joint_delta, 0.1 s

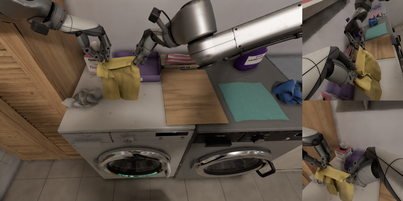R joints 105 57 -102 128 42 -35 131, 572 51 271, -9 60 -80, 99 15 0, 0, tips 17 42 135, 26 53 135, 6 54 137, -11 51 132. L joints 128 76 -135 112 -32 24 139, 565 170 278, 5 -8 -100, -56 82 -10, 0, tips 19 -51 131, 25 -64 136, 6 -60 134, -11 -57 131. Torso joints 711. Base. Head 0 49. Camera 133 0 557, 66 0 -75, 0 -100 0

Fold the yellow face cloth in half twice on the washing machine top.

R522488483454542529460500t504533486i494483492m499490495r500501500 L432486578434524559441500t501484492i497517493m500505498r500500500 T499 B500500500
